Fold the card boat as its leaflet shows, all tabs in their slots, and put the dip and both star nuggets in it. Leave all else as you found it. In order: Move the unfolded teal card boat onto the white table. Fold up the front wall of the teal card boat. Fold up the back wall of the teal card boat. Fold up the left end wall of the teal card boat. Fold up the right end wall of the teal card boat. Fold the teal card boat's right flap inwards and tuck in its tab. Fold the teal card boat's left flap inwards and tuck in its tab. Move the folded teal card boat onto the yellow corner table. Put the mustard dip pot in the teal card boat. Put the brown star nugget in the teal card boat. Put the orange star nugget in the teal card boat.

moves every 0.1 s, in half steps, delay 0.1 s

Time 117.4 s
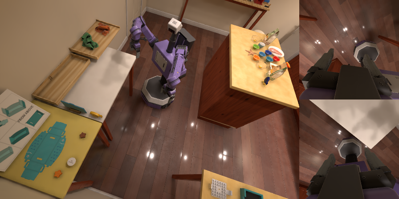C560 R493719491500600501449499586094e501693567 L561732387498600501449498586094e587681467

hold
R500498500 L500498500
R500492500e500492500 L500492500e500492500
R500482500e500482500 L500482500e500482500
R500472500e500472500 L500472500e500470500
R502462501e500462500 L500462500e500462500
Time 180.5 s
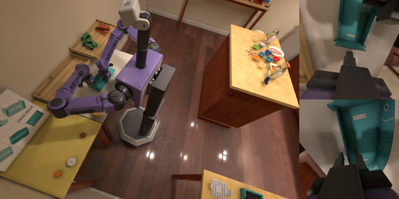C560 R431761440499600501409499542035e472662499 L409746412503600503592498461000e403673327

R510420546500498500500e554454539 L535488581e489488591
R513442573500496497500e564472551 L538520584e495506594
R515476601500496497500e573494562 L531560567e498532578
R515504619e576514564 L520594544e499552555
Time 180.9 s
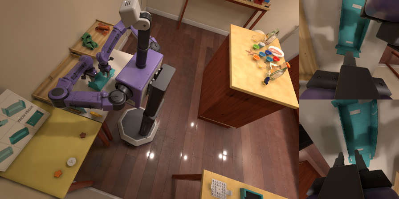C560 R432748447499600501409499541035e480654505 L414741423502600499592498461000e402669341

R511528624500498500500e575526560 L510616522e502566534
R509542623500498500464e569534552 L505620507e503568521
R512554617e562538544 L502600501e504556511
R517562611e556542536 L500574500e505542507
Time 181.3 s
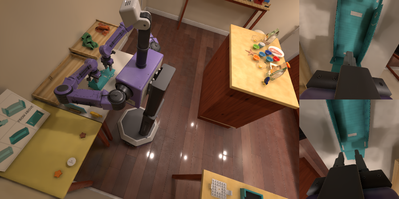C560 R434751467499600500408499540034e493657515 L416758429502600499592498461000e402678349

R521568601e549542529 L502548501e505530507
R521568585503500500500e537540522 L502532501
R515556559
R511540533
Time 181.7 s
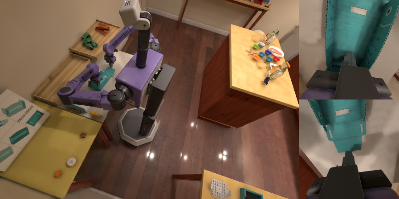C560 R437761484499600500408499539000e502664521 L417767430502600499592498461000e403684350

R502526515
R499518504
hold
hold
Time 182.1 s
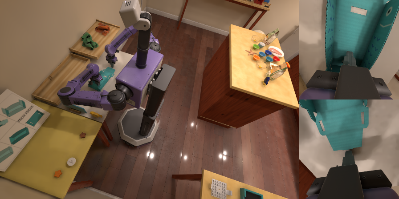C560 R439767488499600501408499539000e503667521 L417767430502600500592498461000e403685350

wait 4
R498502499
R497502495
R495502493
R494502489
R494502489
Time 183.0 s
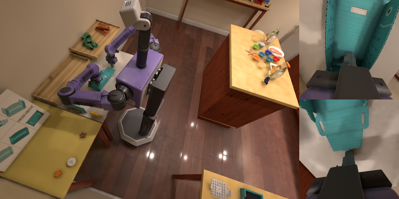C560 R439767488499600501408499539000e502667521 L417767430502600500592499461000e403685350

R494502489
R494502489
hold
R494500492
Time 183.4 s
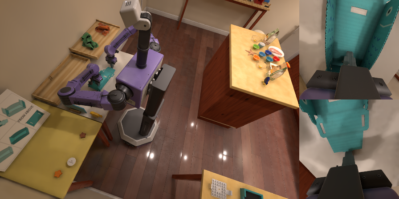C560 R438767487500600502408499539000e501667521 L417767430501600500592499461000e403685350

R494498492
R495496493
R495490493
R497484492
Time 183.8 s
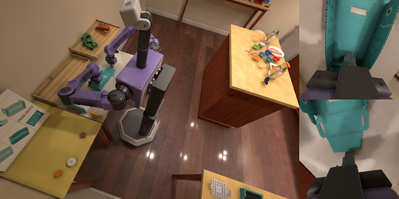C560 R438767487500600502408499539000e501666521 L416767430502600500592498461000e403685350

R496478489
R495476488
R496472486
R495466485
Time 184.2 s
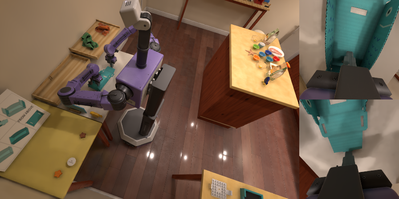C560 R438764486500600502408499539000e501665521 L416767430501600500592498461000e403685350

R493460481e507484501
R490452478e500486497
R485448471
R482448466
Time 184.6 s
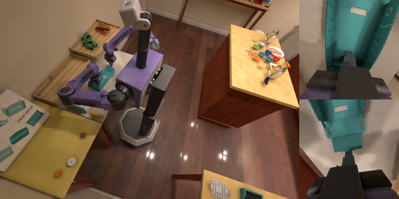C560 R437757484499600501408499539000e502662520 L416767430502600500592498461000e403684350

R479454457
R476462452497500500500
R475482446492500503500
R474500445485500505500
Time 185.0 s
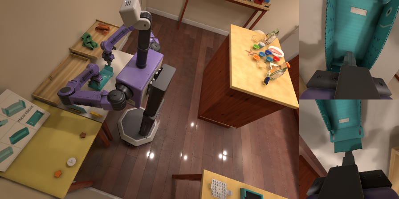C560 R434749477499600501408499539000e499658518 L416767430502600500592499461000e403684350

R478524446479500508500
R481542454479500508500e487542502
R486550461483500507500
R487550470
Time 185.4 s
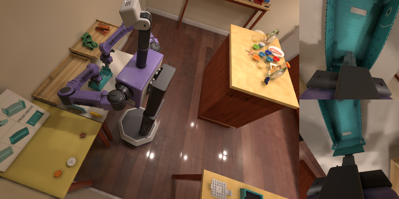C560 R430752468496600492408499539000e495660517 L416767430502600500592498461000e403684350

R490536478
R492522485
hold
hold
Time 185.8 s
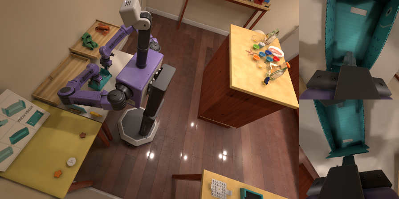C560 R429758464494599488408499540000e492665516 L416767430502600500592498461000e403684350

hold
R502484501504500498500
R503464508511500496500
R502440510518500492500
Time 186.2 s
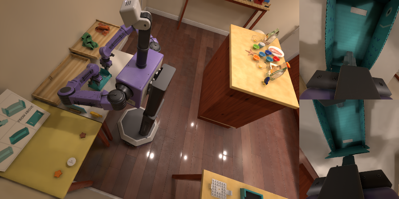C560 R429758464494599489408499540000e492664516 L416767430502600500592498461000e403684350

R498428506522500490500e484448478
R491444486518500492500e473458471
R482470469
R480502459
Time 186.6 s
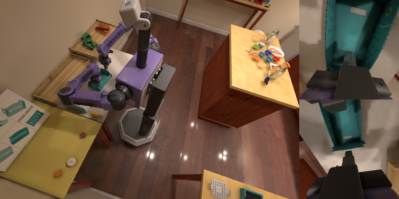C560 R429748465498600499408499540000e489657513 L416767430502600500592499461000e403684350

R480524456
R485544460
R486556464
R491560474e469536484
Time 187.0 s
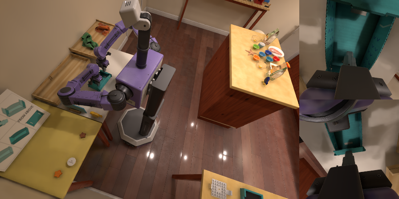C560 R426750458499600501408499540000e482657507 L416767430502600500592499461000e403685350

R493556483
R497550492
R500544497
R499538502
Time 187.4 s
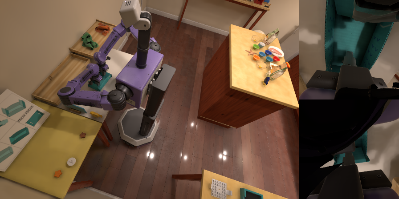C560 R425759454500600501408499540000e477662504 L416767430502600500592499461000e403684350

R499530504
hold
R499510502
R497508495
